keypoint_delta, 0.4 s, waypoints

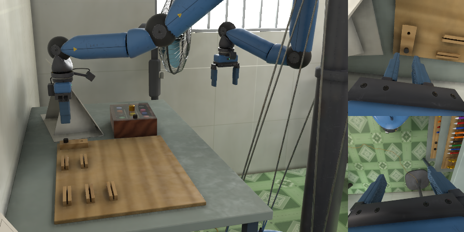R 224 366 1709, 0 100 0, -92 0 -38, 94. L -347 385 1233, 1 100 0, 21 0 -98, 30. Base. Camera 496, 0 29 96, 100 -1 0

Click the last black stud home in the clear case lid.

R500500500 L495500499500500500500500500 B500500500
